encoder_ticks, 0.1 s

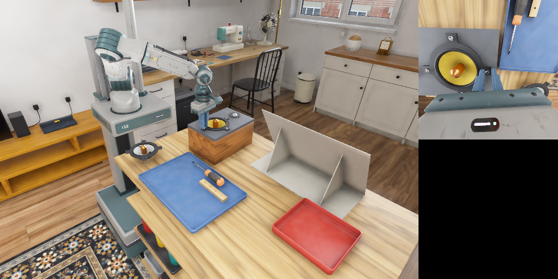R joints 31 52 72 106 -55 66 -128, 528 173 165, 0 0 -100, 17 -99 0, 14. Torso joints 555. Base. Camera 1314 -454 718, -65 54 -53, 64 77 0
2396,2645,2872,3251,1423,2795,588,14,555,0,0,2048

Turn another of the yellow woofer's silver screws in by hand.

2394,2646,2871,3250,1421,2795,587,14,555,0,0,2048
